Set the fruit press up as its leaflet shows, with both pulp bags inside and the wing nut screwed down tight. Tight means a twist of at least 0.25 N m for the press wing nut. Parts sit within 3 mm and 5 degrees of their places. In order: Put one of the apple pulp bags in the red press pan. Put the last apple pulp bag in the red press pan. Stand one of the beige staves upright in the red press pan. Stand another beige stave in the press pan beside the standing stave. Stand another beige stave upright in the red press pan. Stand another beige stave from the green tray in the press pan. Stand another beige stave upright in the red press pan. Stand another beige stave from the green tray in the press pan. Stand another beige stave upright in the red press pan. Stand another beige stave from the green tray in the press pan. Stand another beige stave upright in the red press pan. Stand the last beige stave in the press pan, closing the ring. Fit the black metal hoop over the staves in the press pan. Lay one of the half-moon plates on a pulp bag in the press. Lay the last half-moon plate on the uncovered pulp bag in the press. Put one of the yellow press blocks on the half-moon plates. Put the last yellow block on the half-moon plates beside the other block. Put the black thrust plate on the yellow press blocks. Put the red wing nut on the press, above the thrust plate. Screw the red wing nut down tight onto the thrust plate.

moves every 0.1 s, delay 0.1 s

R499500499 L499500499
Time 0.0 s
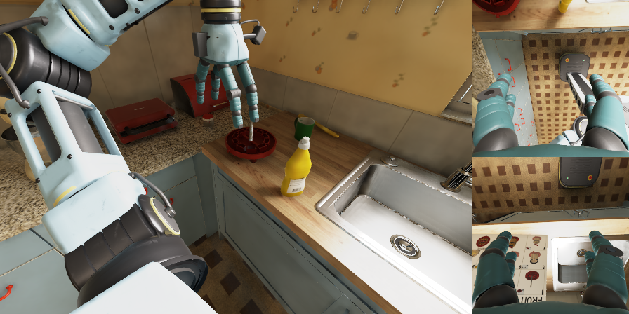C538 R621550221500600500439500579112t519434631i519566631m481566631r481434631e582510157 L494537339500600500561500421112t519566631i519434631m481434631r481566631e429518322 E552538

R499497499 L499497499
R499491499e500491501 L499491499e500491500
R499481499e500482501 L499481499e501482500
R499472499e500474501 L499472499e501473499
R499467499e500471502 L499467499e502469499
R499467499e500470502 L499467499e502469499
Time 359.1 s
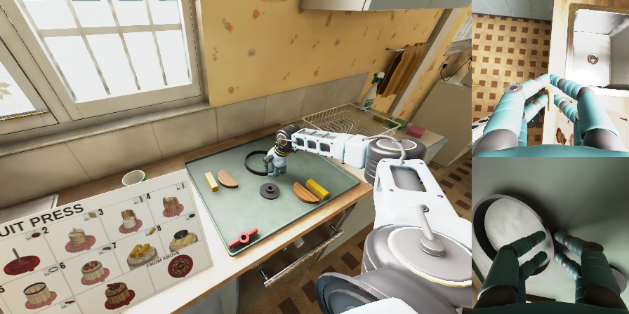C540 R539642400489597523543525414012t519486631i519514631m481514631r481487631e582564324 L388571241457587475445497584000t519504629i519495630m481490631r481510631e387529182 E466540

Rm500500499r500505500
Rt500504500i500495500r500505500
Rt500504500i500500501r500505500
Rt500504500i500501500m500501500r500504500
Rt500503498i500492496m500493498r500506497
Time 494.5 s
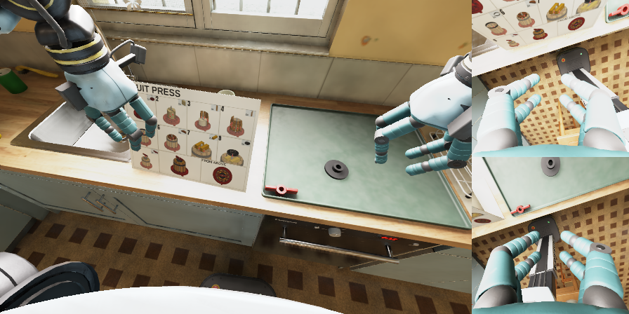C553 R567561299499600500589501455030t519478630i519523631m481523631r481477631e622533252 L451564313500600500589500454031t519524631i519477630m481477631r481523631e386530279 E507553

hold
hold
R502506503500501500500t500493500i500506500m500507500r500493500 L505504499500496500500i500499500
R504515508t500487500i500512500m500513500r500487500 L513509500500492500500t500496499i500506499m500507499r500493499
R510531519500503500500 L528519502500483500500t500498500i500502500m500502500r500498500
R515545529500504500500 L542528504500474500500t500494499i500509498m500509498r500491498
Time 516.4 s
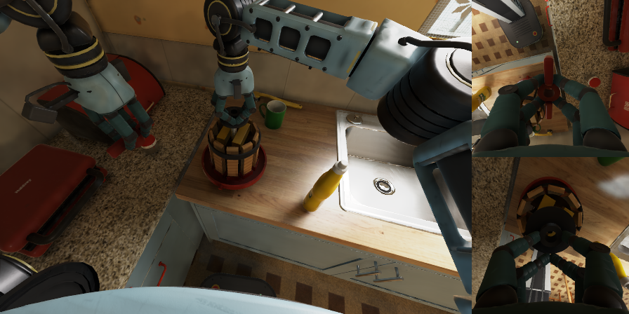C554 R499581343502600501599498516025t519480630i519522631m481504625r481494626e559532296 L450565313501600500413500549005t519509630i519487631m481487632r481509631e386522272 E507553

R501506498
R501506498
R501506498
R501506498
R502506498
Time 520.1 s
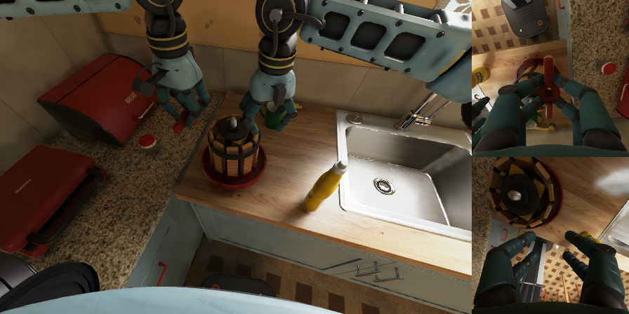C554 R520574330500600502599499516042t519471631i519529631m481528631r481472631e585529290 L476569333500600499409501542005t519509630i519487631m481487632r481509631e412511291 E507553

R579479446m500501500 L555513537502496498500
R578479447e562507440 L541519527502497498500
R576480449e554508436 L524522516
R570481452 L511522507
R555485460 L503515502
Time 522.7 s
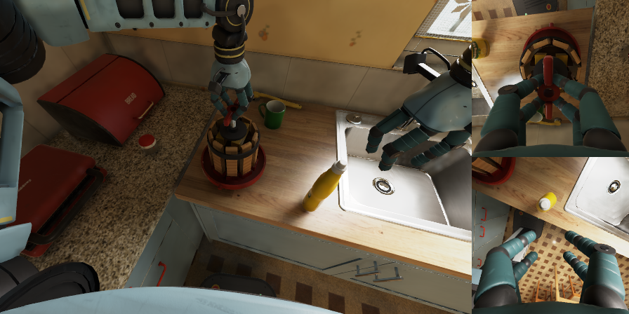C553 R567562300500600500599500516042t519471631i519529631m481529631r481471631e621534253 L497579348503600500407502536005t519508630i519487631m481487632r481509631e434516303 E507553

L497506499
L498507499
L499507499
L499506498
L499506498
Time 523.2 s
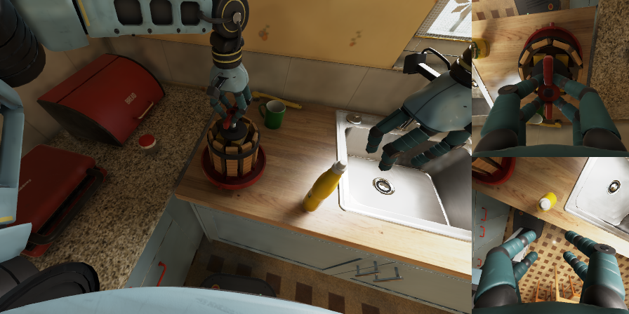C553 R567562300500600500599500516042t519471631i519529631m481529631r481471631e621535253 L497582348504600499407504536005t519508630i519487631m481487632r481509631e433517304 E507553

L499506498
L499507498
L499507498
L499507497
L499508497
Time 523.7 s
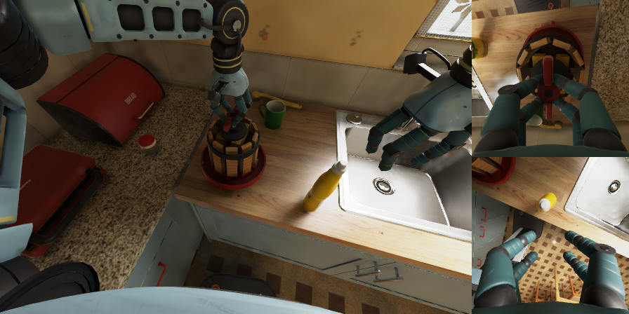C554 R567562299500600500599500516042t519471631i519529631m481529631r481471631e621535253 L497584348504600500407504536005t519508630i519487631m481487632r481509631e433518304 E507553

L499498498
hold
hold
hold
hold
L499499498501523500500
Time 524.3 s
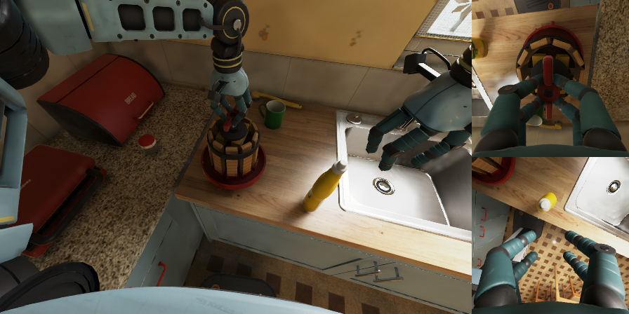C554 R567562299500600500599500516042t519471631i519529631m481529631r481471631e621534253 L497584348504600499407504536005t519508630i519487631m481487632r481509631e433518304 E507553

L499499498502545499500
L500500499503564499500
L500500498504571499500
L500500498504574499500
L500500498504571499500
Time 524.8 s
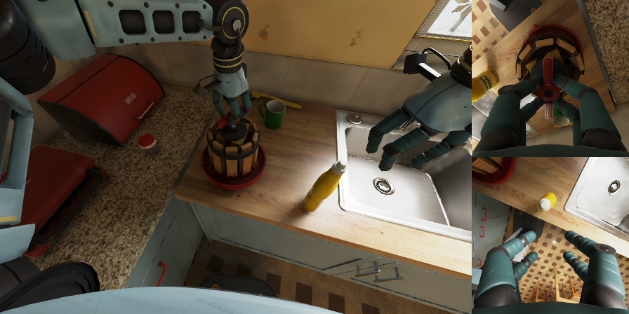C554 R567562299500600500599500516042t519471631i519529631m481529631r481471631e621534253 L497584349504600499440503580005t519508630i519487631m481487632r481509631e432521305 E507553

L500499498503553499500
hold
hold
hold
hold
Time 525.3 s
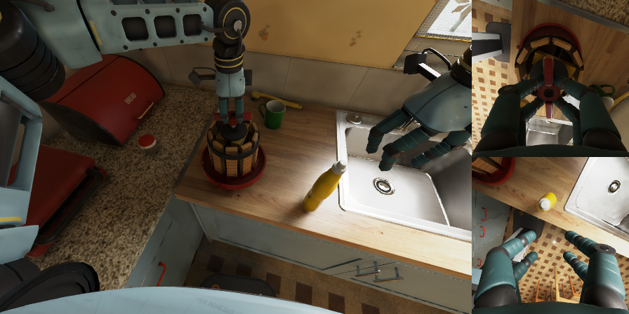C554 R567562299500600500599500516042t519471631i519529631m481529631r481471631e621534253 L497584349504600499502501600005t519508630i519487631m481488632r481509631e431525307 E507553

hold
L499500498t500488494i500520490m500520490r500480489
L499499498t500501500i500501500m500501500r500501500
L498498499501500496500t500502500i500498500m500498500r500502500
L498496500503500491500t500503500i500496500m500496500r500503500e485499497
L497493502506500483500t500510500i500489500m500490499r500512499
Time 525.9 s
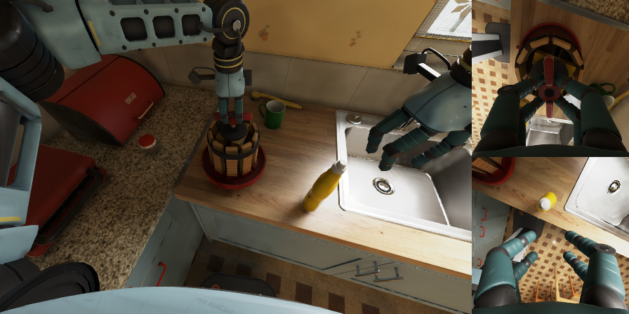C553 R567562299500600500599500516042t519471631i519529631m481529631r481471631e621534253 L497584349505600500503500600009t519511630i519486631m481486632r481512632e430525307 E507553

L496489503509500475500t499524500i500476499m500477498r500526498
L495487503511500469500t499534500i500461497m500463496r500534498
L495487503511500468500t499533500i500462497m500464497r500532499
L496489503510500473500t500521500i500480499m500479499r500521500
L495492502507500480500t500509500i500495500m500493501
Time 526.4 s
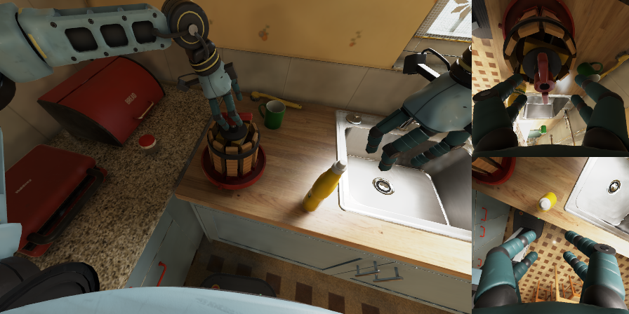C553 R567562300499600500599501516042t519471631i519529631m481529631r481471631e622535253 L497580351539591512500487599085t518548631i519447630m481449630r481546631e414527303 E507553

L490495504504500488500i500502501r500504500
L484498508
L480500521
L482500534
L495500543
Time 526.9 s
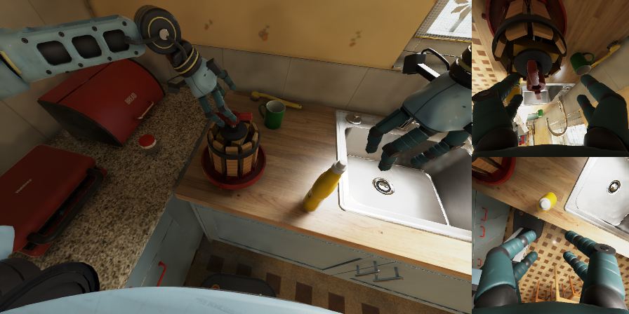C553 R567562300500600500599500516042t519471631i519529631m481529631r481471631e622535254 L493579355551584516498482598091t519553631i519446631m481446631r481553631e404533299 E507553

L511500545
L530500535i500503501
L543500521i500504501
L548500499i500505501e535494512
L544500480i500506501
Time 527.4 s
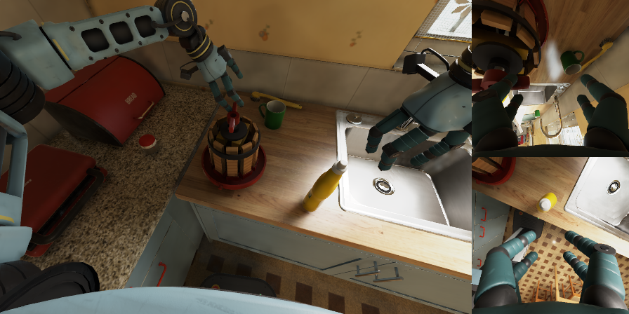C553 R567562300500600500599500516042t519471631i519529631m481529631r481471631e622535253 L500579369551585515499483599092t519553631i519445631m481446631r481553631e416535306 E507553

L531500462
L514500452
L491500451
L473501458i500496500
L458502474i500495500
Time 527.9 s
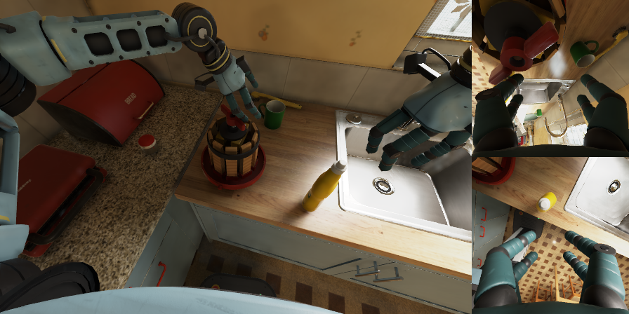C553 R567562299499600500599501516042t519471631i519529631m481529631r481471631e621535253 L508579355551584517498482598085t519553631i519452632m481446631r481553631e417530305 E507553

L451501493
L454501514i500495499
L464501531i500496499
L483501543
L502501547
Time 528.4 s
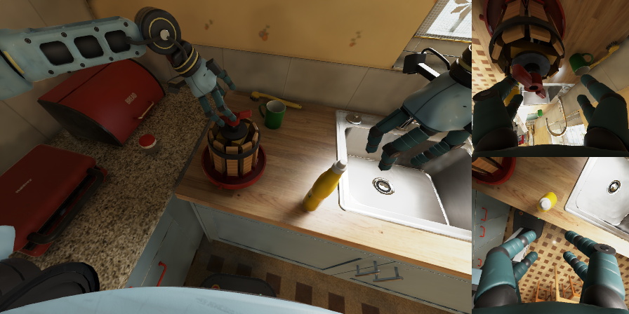C553 R567562300500600500599500516042t519471631i519529631m481529631r481471631e622535254 L492580357552584516498482598092t519553631i519445631m481446631r481553631e404533299 E507553

L523501540e541501522
L538500528i500503500
L546499508i500505501
L547499488
L537499468i500505501
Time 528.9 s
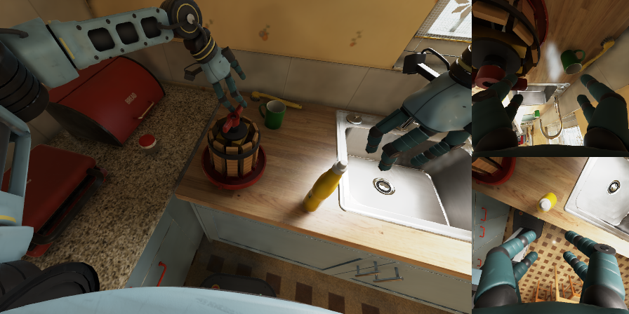C554 R567562300500600500599500516042t519471631i519529631m481529631r481471631e622534253 L502580369551585515499483599092t519553631i519445631m481446631r481553631e418534306 E507553

L522500455i500503501
L500500451
L481501454i500498500
L463501468
L453501484i500495499
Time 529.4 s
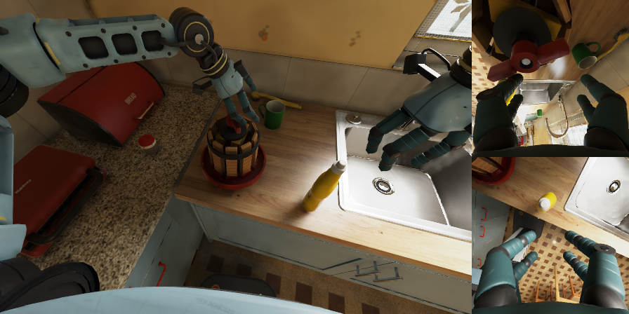C553 R567562299499600500599501516042t519471631i519529631m481529631r481471631e621535253 L508580355551584517498482598085t519553631i519451632m481446631r481553631e415530304 E507553

L452502506i500495499e471507485
L458502525i500495499
L475501539
L493500547
L515500543i500501500
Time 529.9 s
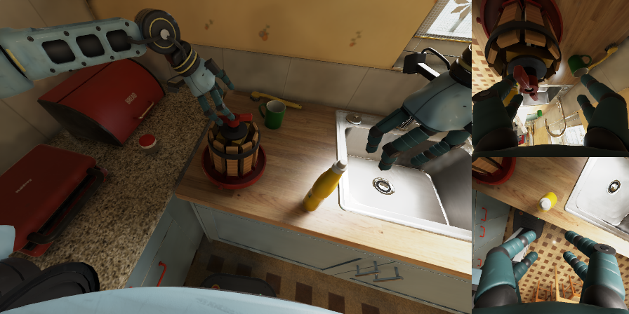C553 R567562300500600500599500516042t519471631i519529631m481529631r481471631e622535254 L492581360552584516498482598093t519553631i519444631m481446631r481553631e405532300 E507553

L532500534i500503500
L544500516i500504500
L548500496i500505501
L542499475i500506501
L530499460i500504501
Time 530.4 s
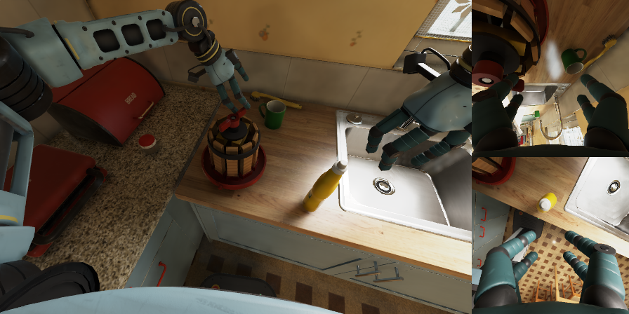C554 R567562300500600500599500516042t519471631i519529631m481529631r481471631e622534253 L505581368551585515499483599091t519553631i519446631m481446631r481553631e419533307 E507553

L509499452
L489500451e471489485
L469501461i500497500e462494481
L456502476i500496500e459500479
L451502498i500495499
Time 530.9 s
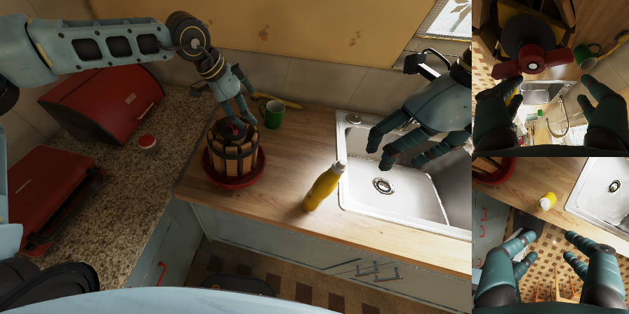C553 R567562300499600500599501516042t519471631i519529631m481529631r481471631e621535253 L506581353551584517498481598086t519553631i519451632m481446631r481553631e413529303 E507553

L454502517i500495499
L468501534i500496499
L485501545
L507500546
L526500539i500502501
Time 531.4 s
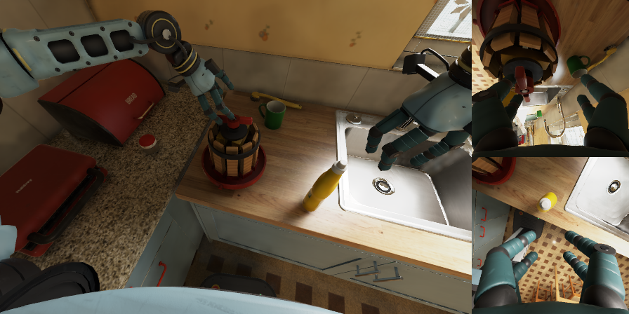C553 R567562300500600500599500516042t519471631i519529631m481529631r481471631e622535254 L492582362551584516498483598094t519553631i519443630m481446631r481553631e406533300 E507553

L540500523
L547500506i500505501
L541499491i500506501
L529498483i500505501
L514491485
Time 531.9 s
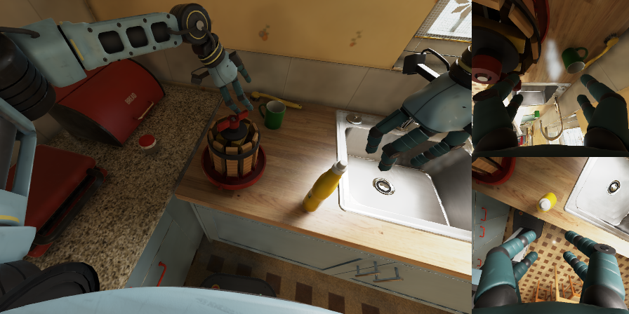C554 R567562299500600500599500516042t519471631i519529631m481529631r481471631e621535253 L506582368551585516499483598089t519553631i519448631m481446631r481553631e420533307 E507553

L501484490500499502500t500493500i500506500m500506500r500494500
L490486483495498512500t500487500i500511499m500512500r500488500
L483494472490496524500t500487500m500512500r500488500e520473496
L478501460487494534500t500488500i500511500m500512500r500488500
L476506456486493538500t500488500i500512500m500512500r500488500
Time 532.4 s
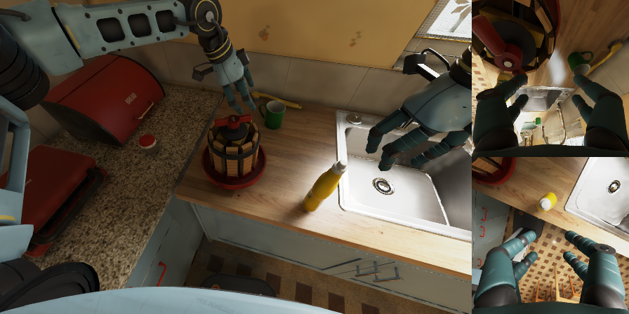C553 R567562300500600500599500516042t519471631i519529631m481529631r481471631e622535253 L505579361538592512498488599065t519540631i519460631m481457631r481543631e423528306 E507553

L479506461488494533500t500495500i500510500m500512500r500488500
L484504471491496525500t500495500i500505500m500505500r500495500
L489502482495498515500t500496500i500504500m500505500r500495500
Li500504499m500504499r500496499
L496501496t500491498i500515497m500515497r500485497
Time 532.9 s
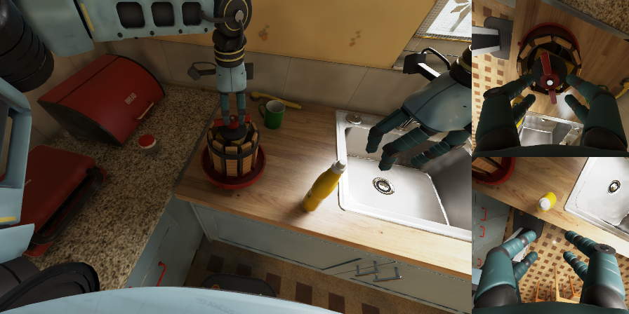C553 R567562300500600500599500516042t519471631i519529631m481529631r481471631e621535254 L498581349504600501494499600046t519531631i519469631m481468631r481532631e432520305 E507553

Lt500497499i500505499m500505499r500495499
Lt500501501i500498501m500499501r500502501
Lt500504501
hold
Lr500502500
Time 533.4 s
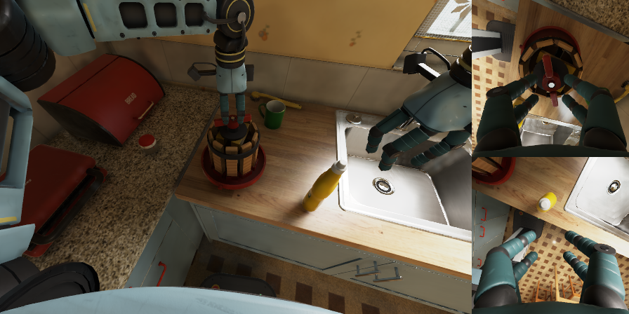C553 R567562300500600500599500516042t519471631i519529631m481529631r481471631e621535253 L497581348501600500494500600039t519528631i519473631m481472631r481528631e433519305 E507553

L499500499500497501500m500499500
L500501499500492501500
L500504500500488501500
L500509500500486501500
L500514500500488500500
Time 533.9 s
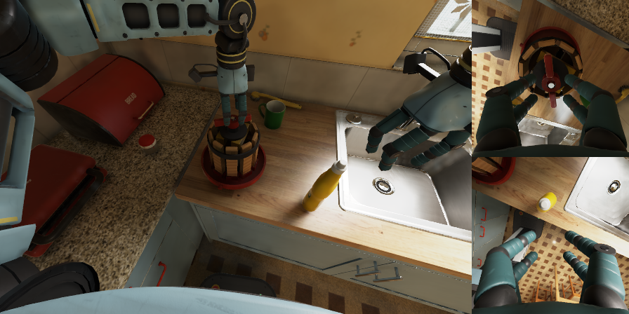C553 R567562300500600500599500516042t519471631i519529631m481529631r481471631e621535253 L497582348500600500488500599041t519529631i519472631m481471631r481529631e434519305 E507553

L499517499
L498516499t500495500i500505500m500505500r500495500
L498511499500499500500
Li500505500m500505500
Lt500496500i500505500m500505500r500495500
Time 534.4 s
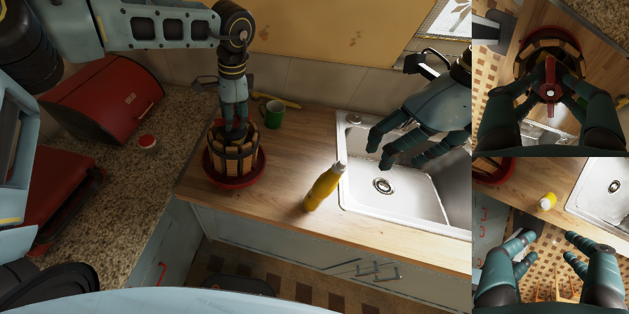C553 R567562300500600500599500516042t519471631i519529631m481529631r481471631e621535253 L498588348500600500477500597033t519525631i519475631m481475631r481526631e434521306 E507553

Lt500496500i500505500m500505500r500495500
Lt500496500i500505500m500505500r500495500
Lt500496500i500505500m500505500r500495500
Lt500496500i500505500m500505500r500495500
Lt500496500i500505500m500505500r500495500
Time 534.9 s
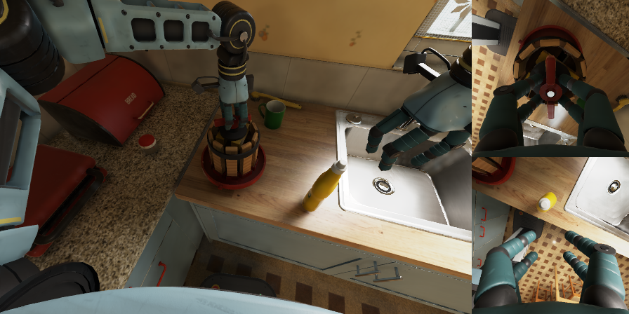C553 R567562300500600500599500516042t519471631i519529631m481529631r481471631e621535253 L498588348500600500477500597022t519520631i519481631m481481631r481520631e434521306 E507553

Lt500496500i500505500m500505500r500495500
Lt500496500i500505500m500505500r500495500
Lt500501500i500506500m500505500r500495500
L499500499500503500500t500501500i500506500m500506500r500495500
L499500499500521500500i500507500m500506500r500494500
L499500499500542500500i500508499m500507499r500499499
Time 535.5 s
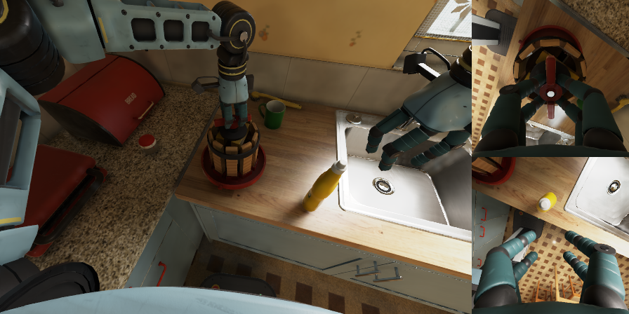C553 R567562300500600500599500516042t519471631i519529631m481529631r481471631e621535253 L498588348500600500478500598013t519516631i519487632m481487632r481514632e434521306 E507553

L499500499500558500500i500503499m500508499
L499501500500565500500t500491496i500517491m500516492r500483492
L499501500500568500500t500481492i500530482m500528483r500469484e498509503
L499500501500569500500t500475487i500538473m500536473r500460475
L499499500500570500500t500478489r500462475
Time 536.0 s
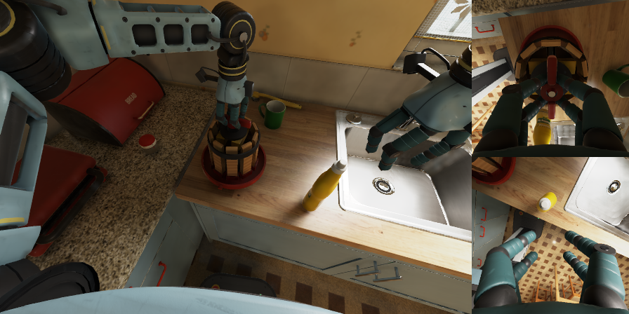C553 R567562300500600500599500516042t519471631i519529631m481529631r481471631e622535254 L498588348499600500547501588007t519514630i519490632m481491632r481514631e433525308 E507553

L500499500500570500500
L500499500500570499500
L500499500500567499500t499480490
L500499499500555499500
L500499499500541499500e500502501
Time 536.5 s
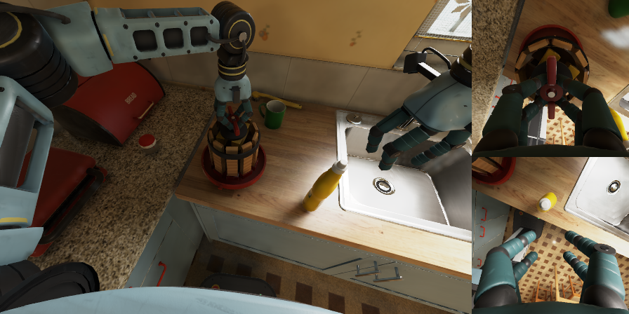C553 R567562300500600500599500516042t519471631i519529631m481529631r481471631e622534254 L497588349499600499599501513006t519512629i519491632m481491632r481513631e433528309 E507553

L500499499500531500500
L500499499500526500500
L500499499500524500500
L500499499500523499500
L500499499500522499500
